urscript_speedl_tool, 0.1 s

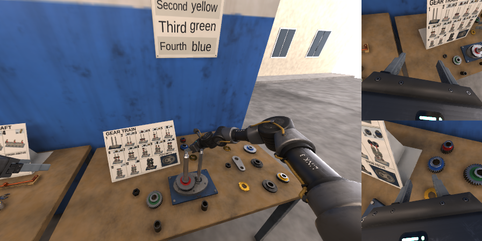R 55 580 625, -54 71 45, 64 0 77, 52. L -495 333 278, 14 77 63, 98 0 -21, 80. Base. Head -11 30. Camera 1449, 0 50 87, 100 0 0

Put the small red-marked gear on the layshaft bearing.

speedl(in_tool([-0.043, 0.019, 0.053, 0.03, 0.00, -0.03]), a=5) # right
rq_move(135) # right
speedl(in_tool([0.000, 0.000, 0.000, 0.00, 0.00, 0.00]), a=5) # left
rq_move(70) # left
set_base([0.000, 0.000, 0.00])
set_head([0.00, 0.00])
